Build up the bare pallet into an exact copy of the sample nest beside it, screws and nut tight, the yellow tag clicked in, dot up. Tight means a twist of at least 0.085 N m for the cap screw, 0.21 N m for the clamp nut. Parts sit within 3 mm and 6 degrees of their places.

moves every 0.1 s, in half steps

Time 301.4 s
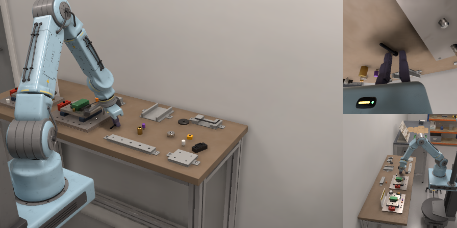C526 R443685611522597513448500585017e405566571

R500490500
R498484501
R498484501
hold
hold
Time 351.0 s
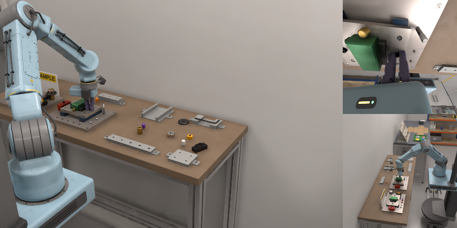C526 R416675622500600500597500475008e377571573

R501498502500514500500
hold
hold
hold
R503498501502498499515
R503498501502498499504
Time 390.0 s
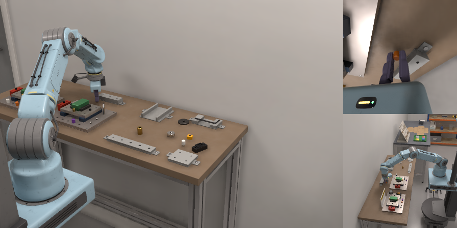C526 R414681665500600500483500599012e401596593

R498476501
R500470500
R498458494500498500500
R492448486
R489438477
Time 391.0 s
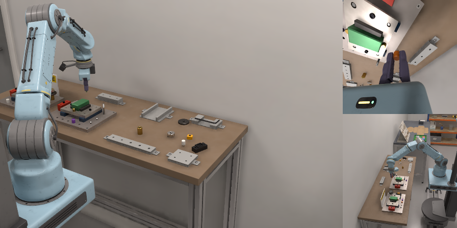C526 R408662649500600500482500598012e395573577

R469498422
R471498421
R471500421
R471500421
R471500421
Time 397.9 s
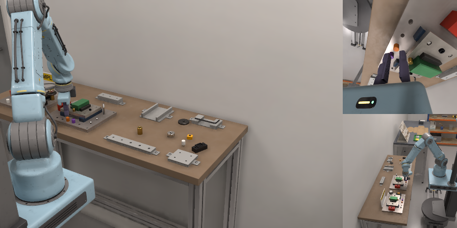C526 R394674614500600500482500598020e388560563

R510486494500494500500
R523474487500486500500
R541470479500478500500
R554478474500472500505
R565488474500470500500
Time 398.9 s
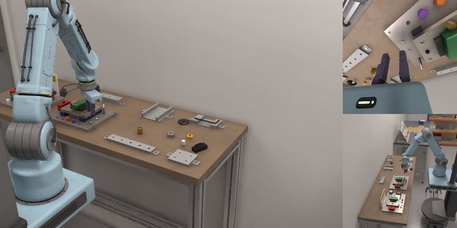C526 R419668604500600500442500581023e407554554

R568500477500466500500
R570500476500466500505
R570498476500468500500
R568498475500468500500
R564500477499468498500
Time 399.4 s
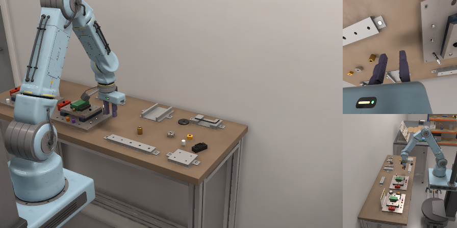C526 R439668598499600500418500557028e420553550

R563502479499470498500
R557506486500476500500
R550510491500482500500
R546512492500484500500
R546512492500484500500
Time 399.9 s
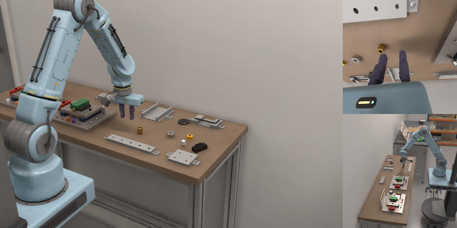C526 R453670594500600499408500539028e430556549

R548510490500484500500
R546512490502484499500
R534516493502488499500
R520520496500494500500
R508518499
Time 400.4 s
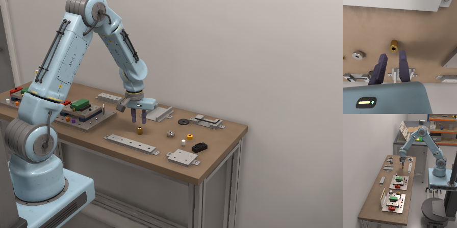C526 R465674592500600500403500526028e437559549

R503514501
R500506500
hold
R500500500
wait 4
R500502500
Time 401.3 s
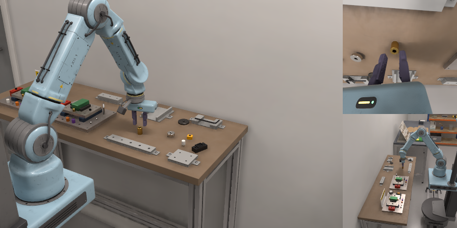C526 R465676592500600500403500526028e438560550

R500506500
R500514500
R500522500
R500526500
R500524500
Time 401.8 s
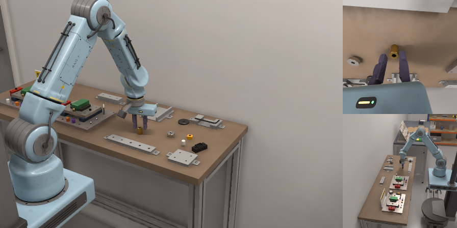C526 R465680592500600500403500526028e440562552

R500518500
R500514500
R502508499
hold
R502500499
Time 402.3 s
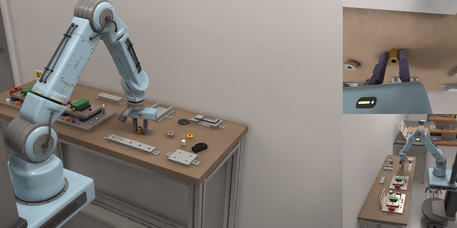C526 R465683592500600500403500526028e441564554

R502500499500500500472
hold
R500500500
hold
hold
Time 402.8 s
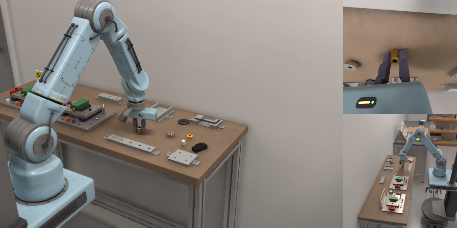C526 R465683592500600500403500526019e441564554

hold
hold
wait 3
R500492500
R500482500500498500500
R497470503500496500500
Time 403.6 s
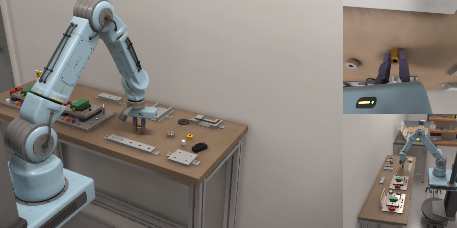C526 R465682592500600500403500525018e441563553

R490462508500490500500
R478450515500478500500
R470444523500468500500
R466448528500464500500
R465460531500462500500
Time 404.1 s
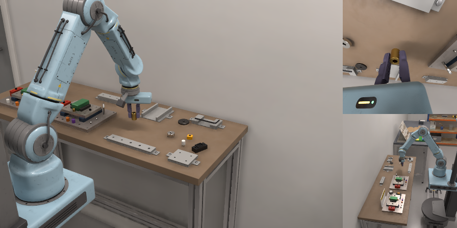C526 R459669596500600500400500504018e435557548

R463474532500462500500
R466486533500462500500
R468492532500462500500
R468494532500462500500
R468492532500464500500
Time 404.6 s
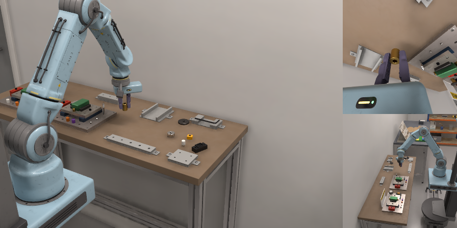C526 R451664604500600500404500471018e432557549

R468492532500464500500
R468492532500462500500
R468494532500462500500
R465496531501462502500
R465496531501464502500
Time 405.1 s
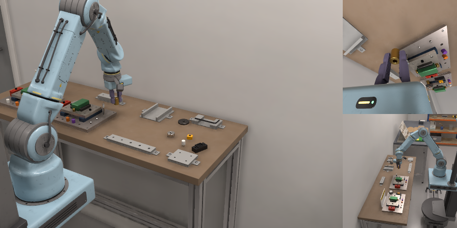C526 R441663614500600500423500436018e431558553

R465496531500464500500
R462496534502464499500
R459500531500470500500
R458502530500476500500
R465504525500482500500
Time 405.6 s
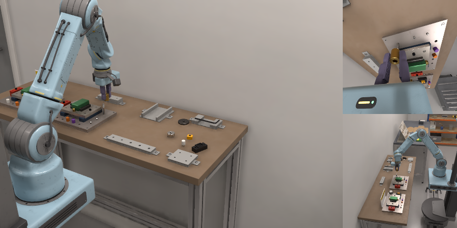C526 R431662622500600500444500417018e429561558

R474502517500488500500
R486502508500494500500
hold
hold
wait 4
R501502502
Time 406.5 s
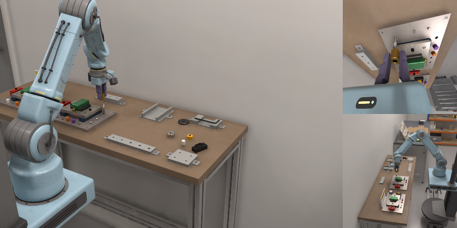C526 R427663625500600500450500413018e428562560

R503506503
R503510503
R503512503
R503512501
R503512501
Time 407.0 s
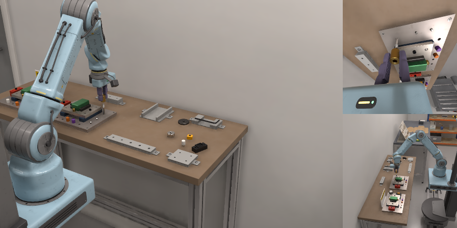C526 R427665625500600500450500413018e429564562

R502510499
R502506499
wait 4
R500500500
hold
hold
R498502501
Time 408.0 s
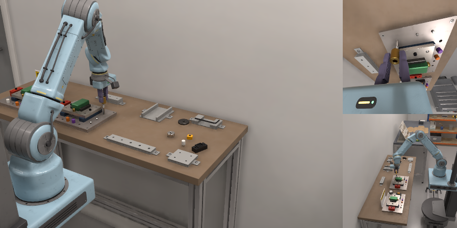C526 R428667625500600500450500413018e429564562

hold
R497502499
R497504499
R497504499
R500506500
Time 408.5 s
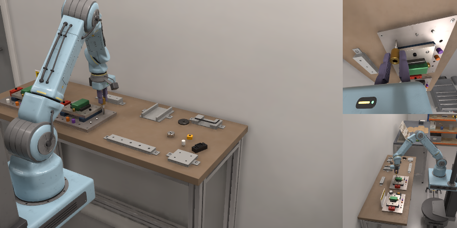C526 R427668625500600500450500413018e429565563

R500506500
R501506502
R500504500
R500502500
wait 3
R500500500
hold
hold
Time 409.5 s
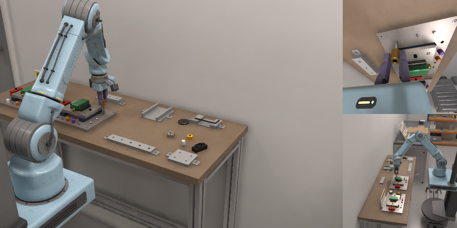C526 R427669625500600500450500413018e429565563

hold
R500502500
R500506500
R500512500
R500514500
R498516501
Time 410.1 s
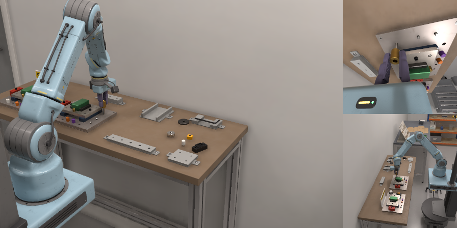C526 R427672625500600500450500413018e429566564

R498516501
R500518500
R500516500
R500514500
R500514500
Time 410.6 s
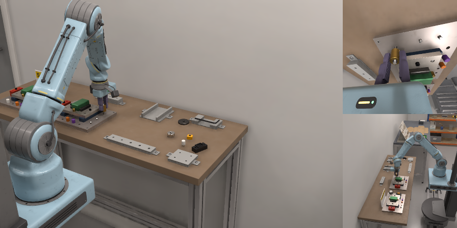C526 R427677625500600500450500413018e430569567

R500514500
R499512498
R499510498
R500510500
R500508500
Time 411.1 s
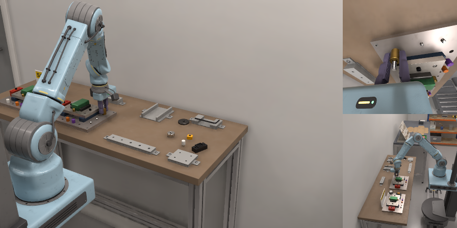C526 R427680625500600500450500413018e430570568

R500504500
hold
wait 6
R500502500500500500515
R500500500500500500509
hold
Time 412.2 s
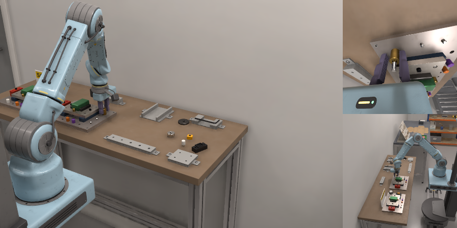C526 R427680625500600500450500413028e430570569

hold
hold
R499500498
hold
hold
R500496500
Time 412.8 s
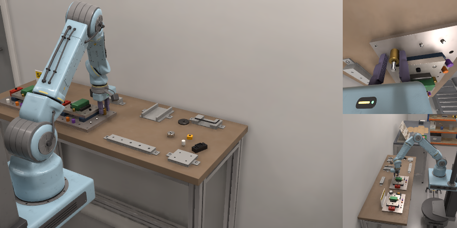C526 R427680625500600500450500413027e430570568

R500490500
R500480500
R500472500
R500466500
R500464500
